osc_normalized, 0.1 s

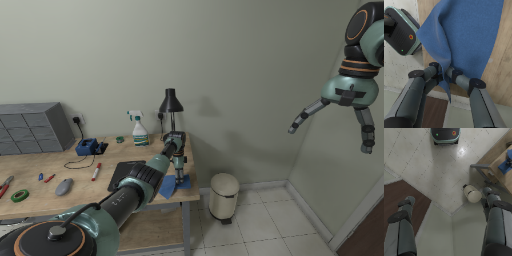R 604 12 1279, 0 0 -100, 0 100 0, 126, tips 0 -75 146, 12 74 147, -12 74 147. L 564 489 838, -14 -15 -98, 69 69 -21, 0, tips 0 4 145, 12 -7 147, -12 -7 146. Camera 126 59 1501, 68 54 -50, 62 -78 0

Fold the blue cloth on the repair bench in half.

[0.000, 0.000, 0.000, 0.000, 0.000, 0.000, -1.00, 0.000, 0.000, 0.000, 0.000, 0.000, 0.000, 0.000, 0.000, 0.000, 0.029, 0.022, -0.007, 0.033, -0.041, 0.000, 1.00, 0.000, 0.000, 0.000, 0.000, 0.000, 0.000, 0.000, 0.000, 0.000]
